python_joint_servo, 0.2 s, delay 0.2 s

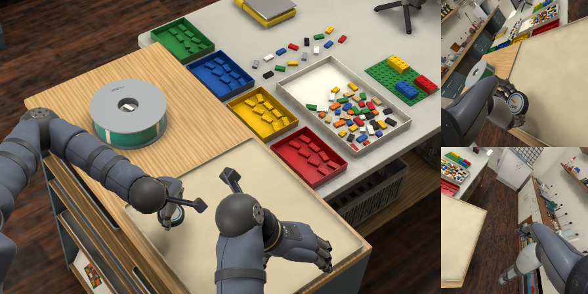R joints 102 13 -74 83 -115 96 -115, 596 4 1167, 0 0 -100, 100 0 0, 96, tips 15 -12 123, 21 106 124, 4 106 125, -13 107 122, -28 104 102. L joints 63 62 -69 124 43 -111 111, 467 337 935, 0 1 -100, -50 -87 -1, 54, tips 15 -14 124, 21 -83 125, 4 -83 125, -12 -77 122, -28 -88 109. Torso joints 681. Camera 250 -602 2218, 22 63 -74, 95 -30 3
right.servo_j([1.780, 0.234, -1.293, 1.449, -2.014, 1.674, -2.010])
right.gripper.move(0.096)
right.move_thumb(0.015, -0.012, 0.123)
right.move_index(0.021, 0.106, 0.124)
right.move_middle(0.004, 0.106, 0.125)
right.move_ring(-0.013, 0.107, 0.122)
right.move_little(-0.028, 0.104, 0.102)
left.servo_j([1.101, 1.081, -1.205, 2.163, 0.756, -1.938, 1.940])
left.gripper.move(0.054)
left.move_thumb(0.015, -0.014, 0.124)
left.move_index(0.021, -0.083, 0.125)
left.move_middle(0.004, -0.083, 0.125)
left.move_ring(-0.012, -0.077, 0.122)
left.move_little(-0.028, -0.088, 0.109)
torso.move(0.681)

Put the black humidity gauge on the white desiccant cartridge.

left.servo_j([1.094, 1.315, -1.145, 2.143, 0.802, -1.722, 1.691])
left.gripper.move(0.040)
left.move_thumb(0.016, -0.031, 0.122)
left.move_index(0.021, -0.073, 0.125)
left.move_middle(0.004, -0.076, 0.124)
left.move_little(-0.028, -0.090, 0.109)
